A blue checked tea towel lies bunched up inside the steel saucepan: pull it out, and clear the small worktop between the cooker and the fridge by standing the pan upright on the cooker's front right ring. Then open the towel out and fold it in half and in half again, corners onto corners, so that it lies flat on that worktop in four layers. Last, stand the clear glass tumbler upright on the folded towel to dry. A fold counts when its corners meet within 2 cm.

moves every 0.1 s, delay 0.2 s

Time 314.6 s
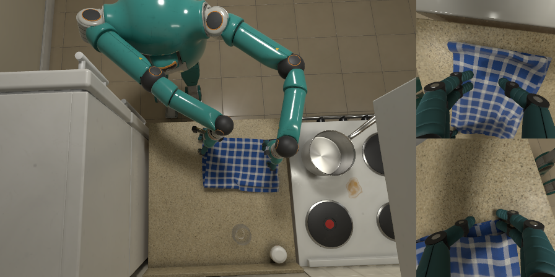C579 R490786299464592487520521596036t500473645i512526647m488526646e448728347 L556775285494600500506500400040t500530645i512473646m488472647e571726358

L467493491496514510500t500490497i500508498m500509498
L467497491496515510500t500503502i500498501m500498501
L465499490495515510500i500498501
Rm500503501 L465499489495515510500
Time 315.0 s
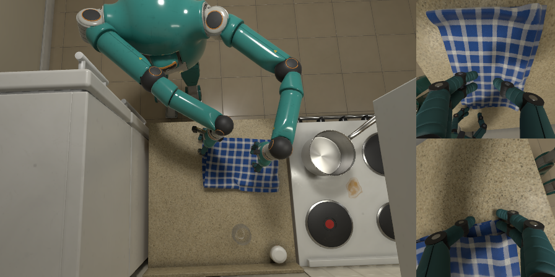C579 R490786299464592487520521596036t500473645i512526647m488526646e448728347 L542769281480598498484495401025t500521644i512479645m488479646e568727354

L466499490495515510500
R500500500499500500500 L466500490495515510500t500501500
R500497500 L466502491495514509500
R499495500499501500500 L467503492495513508500
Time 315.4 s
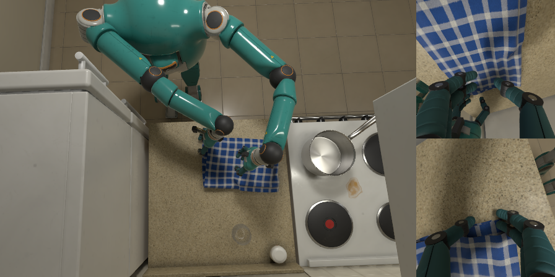C579 R490786299464592487520521596036t500473645i512526647m488526646e448728347 L526768277465594498463484408029t500523645i512477646m488477646e563730349

R499495500m500500501 L471504495495510507500
R499496501500500501500m500498499 L474504497495508506500
R500499504500500502500 L475505498495508505500
R499501504500500502500m500498499 L475506498495507505500
